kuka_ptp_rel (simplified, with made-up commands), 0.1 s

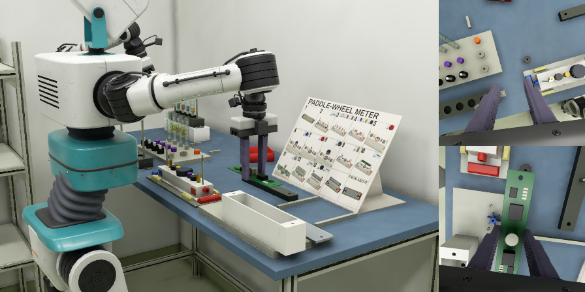R joints 111 51 -114 113 -81 78 -30, 422 -232 108, 0 1 -100, 100 -4 0, 43. L joints 103 72 -72 134 99 -97 53, 373 262 249, 32 -6 -94, -18 -98 0, 44. Torso joints 384. Base. Camera -457 -1385 550, 54 81 -24, 83 -55 -1

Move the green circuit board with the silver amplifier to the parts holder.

R: PTP_REL {A1 -0.07, A2 3.39, A3 -0.31, A4 -0.47, A5 -0.84, A6 0.69, A7 -3.53}
R: GRIP(35.1)
